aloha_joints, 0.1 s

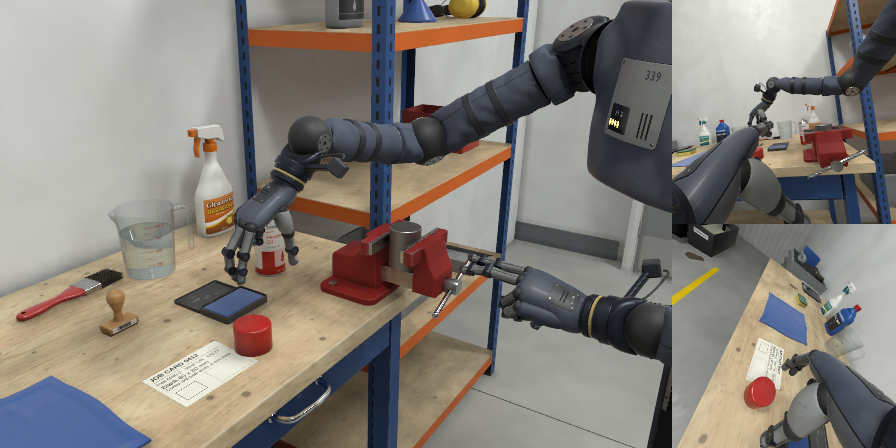R joints 53 26 -49 80 46 -67 11, 657 -120 1040, -1 0 -100, 89 46 -1, 88, tips 14 -5 125, 24 98 126, 6 99 126, -10 40 66, -21 39 59. L joints 32 53 -105 127 -82 -42 143, 290 3 1006, 23 -77 -59, -73 27 -63, 96, tips 15 12 123, 21 -138 103, 4 -134 118, -9 -33 67, -20 -34 63. Torso joints 851. Camera 692 804 1458, -15 -92 -35, -99 17 -1
[0.565, 0.925, -1.824, 2.210, -1.439, -0.728, 2.501, 1.00, 0.015, 0.012, 0.123, 0.021, -0.138, 0.103, 0.004, -0.134, 0.118, -0.009, -0.033, 0.067, -0.020, -0.034, 0.063, 0.921, 0.449, -0.854, 1.393, 0.805, -1.165, 0.187, 0.92, 0.014, -0.005, 0.125, 0.024, 0.098, 0.126, 0.006, 0.099, 0.126, -0.010, 0.040, 0.066, -0.021, 0.039, 0.059, 0.851]

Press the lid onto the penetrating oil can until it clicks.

[0.565, 0.925, -1.824, 2.210, -1.440, -0.727, 2.503, 1.00, 0.015, 0.012, 0.123, 0.021, -0.141, 0.100, 0.004, -0.134, 0.117, -0.010, -0.033, 0.068, -0.018, -0.034, 0.063, 0.906, 0.404, -0.866, 1.313, 0.747, -1.105, 0.212, 0.92, 0.014, -0.005, 0.125, 0.024, 0.099, 0.126, 0.006, 0.099, 0.126, -0.010, 0.040, 0.066, -0.021, 0.039, 0.059, 0.851]
